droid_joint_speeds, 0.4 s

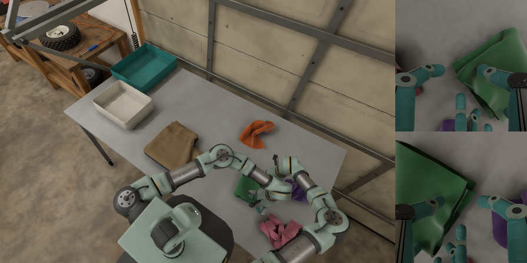R joints 95 29 -114 82 -94 74 -66, 555 -144 857, -5 18 -98, 4 -98 -18, 56, tips 0 -36 147, 32 18 147, -31 18 147. L joints 93 -21 -112 65 -108 98 146, 436 -154 859, -1 19 -98, -5 98 19, 56, tips 0 36 147, 31 -18 147, -30 -18 146. Torso joints 347. Base. Camera 1 -114 1959, 45 33 -83, 59 -81 0

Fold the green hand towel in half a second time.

[-0.04, -0.01, 0.00, -0.01, -0.01, -0.03, 0.01, 0.60, 0.000, 0.000, 0.000, 0.000, 0.000, 0.000, 0.000, 0.000, 0.000, -0.04, -0.02, -0.02, -0.04, -0.01, -0.02, 0.01, 0.60, 0.000, 0.000, 0.000, 0.000, 0.000, 0.000, -0.002, -0.001, 0.003, 0.000, 0.000, 0.000, 0.000]
